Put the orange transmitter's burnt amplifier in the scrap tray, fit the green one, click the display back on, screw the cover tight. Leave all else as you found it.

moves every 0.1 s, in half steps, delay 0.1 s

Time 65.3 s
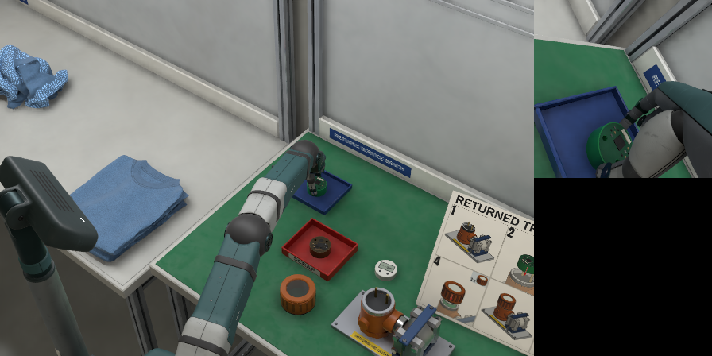C545 R508885628508600498528500596034t514513624i515578625m506545563e467815520

R504502498507530520500
R504502498510530520500
R504502498511530518500t503512499m500500499
R504502498511530518500
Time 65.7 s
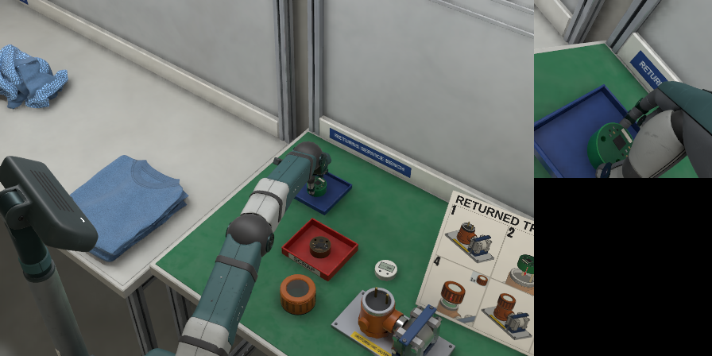C545 R509885628494600503547500588034t514513624i515578625m506545563e468814520

R504502495511530518500
R504502495514530518500
R504502495514528518500
R502502497517528518500
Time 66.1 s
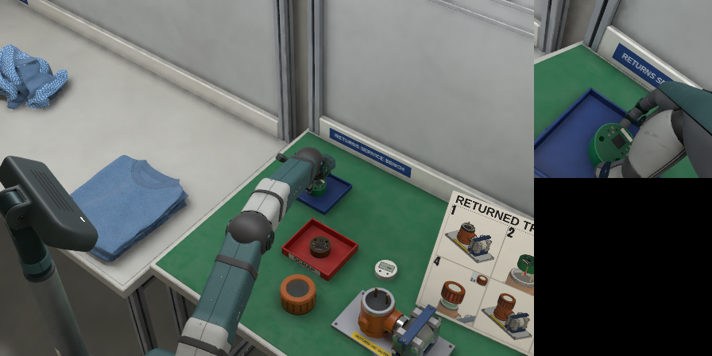C545 R509885628483597515565500576034t516513624i515578625m506545562e468811518

R502502497517528518500
R501502496520526517500
R501502496521526516500
R502502494521524516500
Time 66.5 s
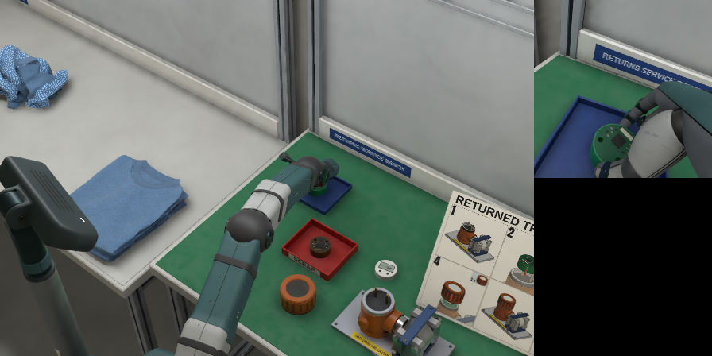C545 R509885628475592531578500562034t516513624i515578625m506545562e468806516

R502502494524522515500t500511499i501488498
R499502494524522515500
R499504494520518513500
hold
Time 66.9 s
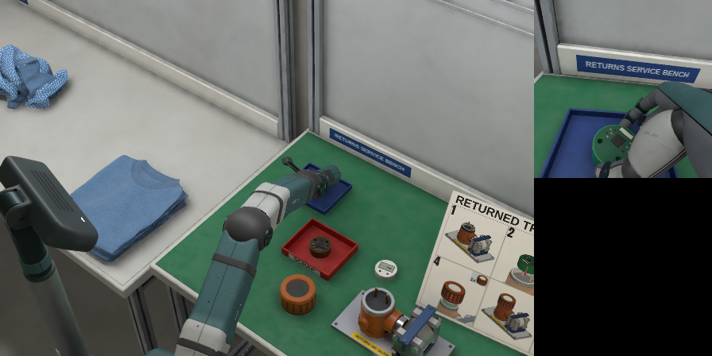C545 R509885627473582550588500548034t516513624i515578625m506545562e467803514

hold
hold
R500500500t500506500i500494500
Rt500501500i500500501
Rt500498500i500502500
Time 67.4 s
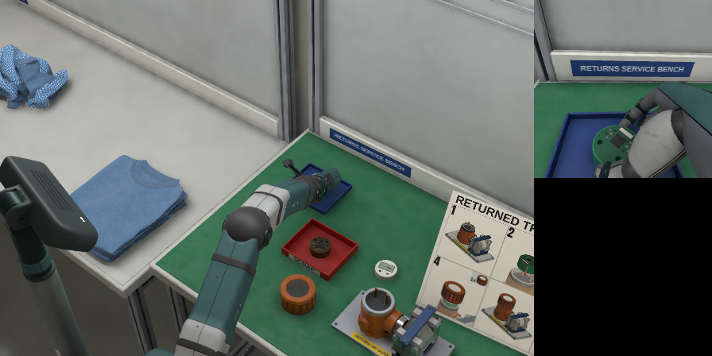C545 R509886627473579554589500545034t516512624i515578625m506545562e467802513

Rt500496500i500504500
Rt500490500i500511499m500499503
Ri500511500m500499507
Rt499495500m500499509
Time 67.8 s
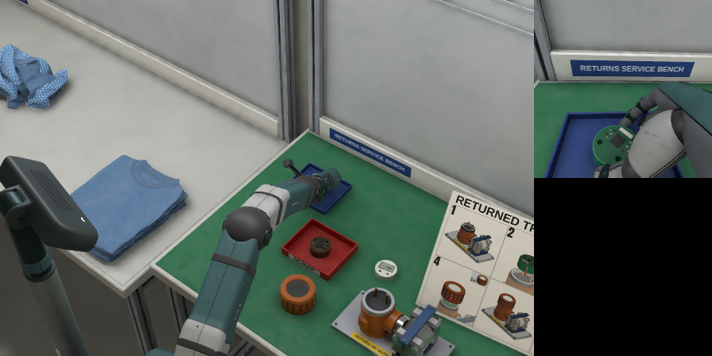C545 R509886627473579554589500545041t516508625i515583626m506545563e467802513

Ri500502500
R500498500m500500505
R498496499
R497494500492492494500
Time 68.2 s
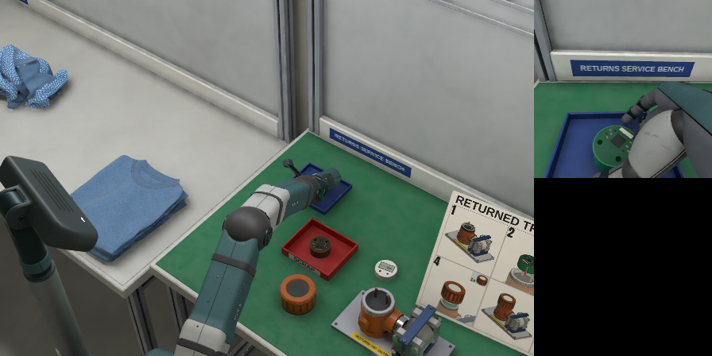C545 R509886627473579554589500545049t515503625i515590626m506543572e467802513

R496494505475478484500m500500501
R498494509464466475500
R498494509462458474500
R497496508466456472500
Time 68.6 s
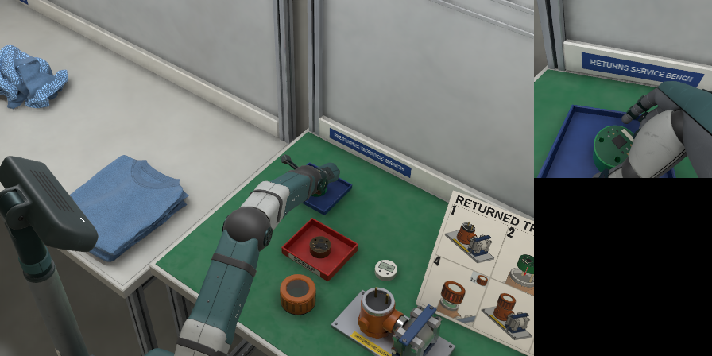C545 R509885627474589538582499557049t515503625i515590625m506543574e467804515

R497498508470454470500
R497500508476452469500
R495500506478450469500
R494498505482450467500
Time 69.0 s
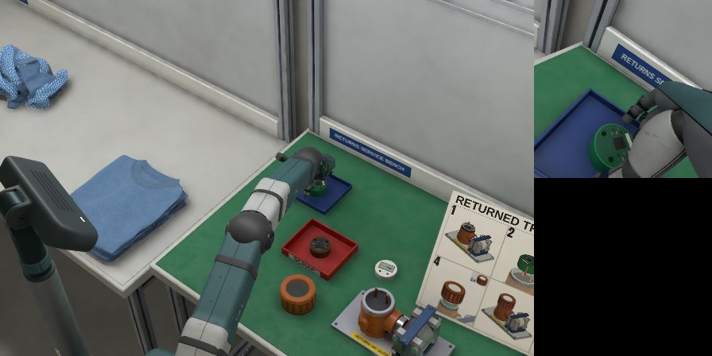C545 R509885628486598511560500580049t515503625i515590625m506543574e468811518

R493498502485450466500
R492500501488450466500
R492500501492450464500
R493500500495450464500
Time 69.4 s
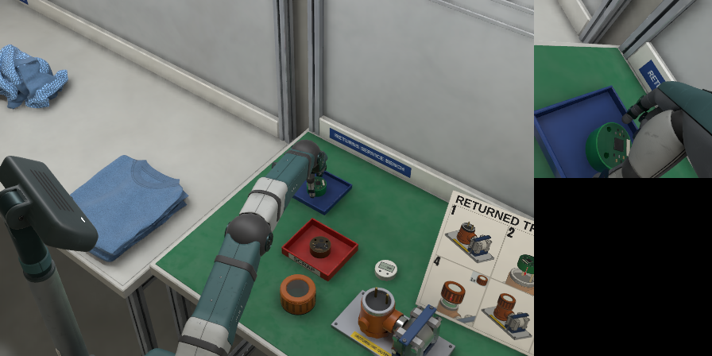C545 R508885628508600498527500596049t515503625i515590625m506543574e467814520

R492502497497452460500
R495504496498464469500
R497502498499482484500
hold
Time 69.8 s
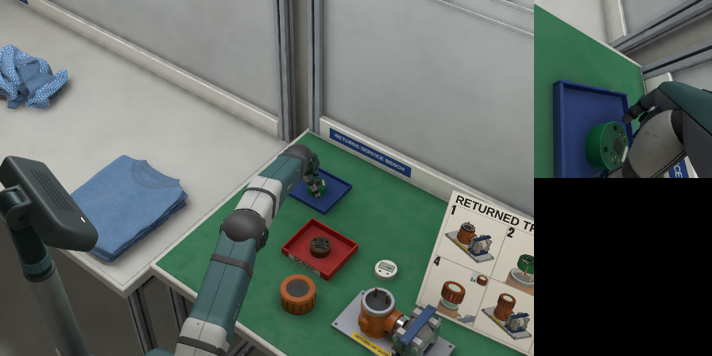C545 R508885628533594502495500600049t515503625i515590625m506543574e465810519

hold
hold
Rt500511500i500489500
hold
Rt500510500i500489500
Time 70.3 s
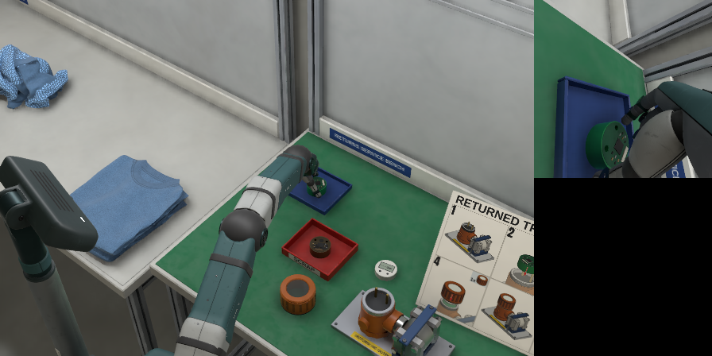C545 R508885628535594502493500600041t515508625i515584626m506543574e465810519

Rt500510500i500488500
Rt500499500i500498500
Rt501503499i501496499m500500499
R501502498t501508499i501492499m500500497
Rt501510499i501491499
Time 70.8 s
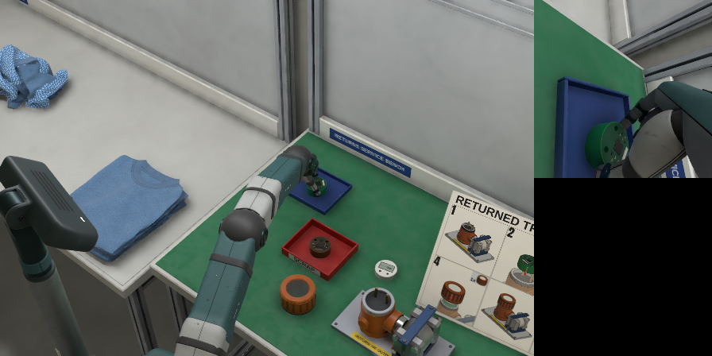C545 R508885628535594502493500600034t515512624i515578625m506543574e465810519

R500502500t501512499i501489499m500500497
Rm500500497
Rm500500497
Rm500500497
R502502501501506506500
R504502501500516513500m500500497
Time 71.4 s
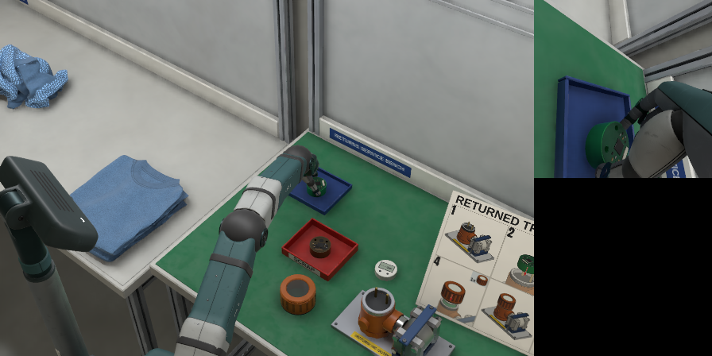C545 R508885628535594502493500600033t515513624i515578625m506544568e465810519

R504502501500524520500
R504502501500528523500t501512499m500500497
R504502501500530523500
R506502502503530522500
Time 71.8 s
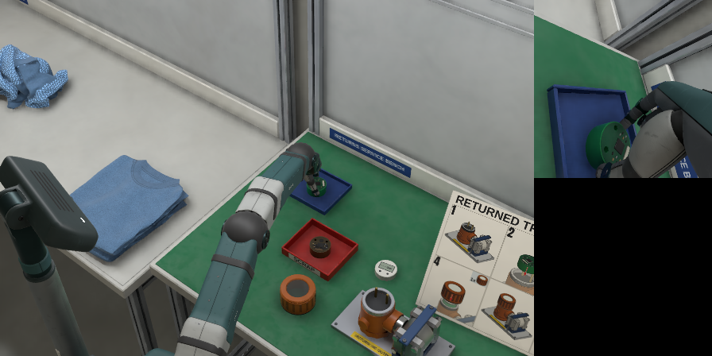C545 R508885628523597498508500600033t514513624i515578625m506544565e466813520

R506502499503530522500m500501499
R506502499504530521500
R504504498506530519500
R504502498507530520500
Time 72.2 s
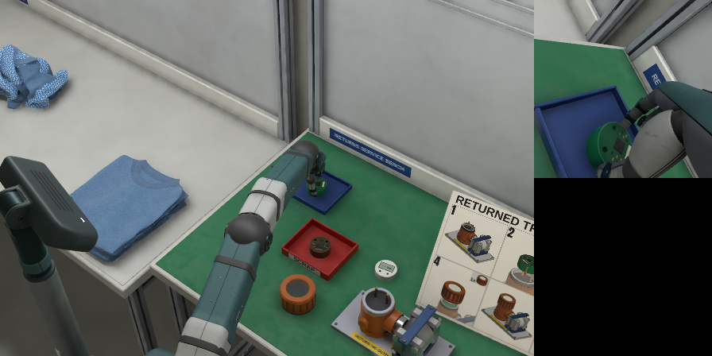C545 R508885628507600498528500596033t514513624i515578625m506544563e467815520

R504502498507530520500
R504502498508530519500
R504502498511530518500
R504502498511530518500
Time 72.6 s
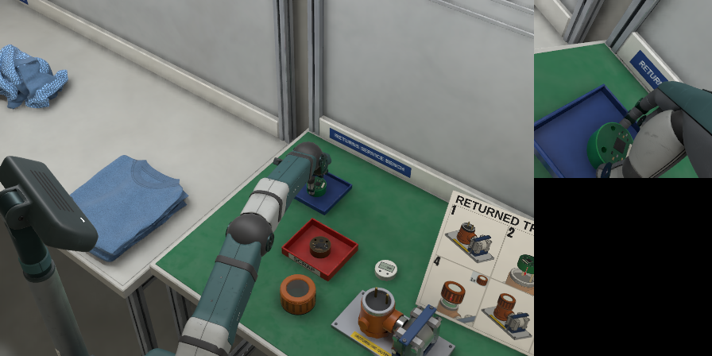C545 R508885628493600503548500588033t514513624i515578626m506544563e468814519

R502502497511530518500
R502502497514528518500
R504502495515528516500
R504502495517528518500
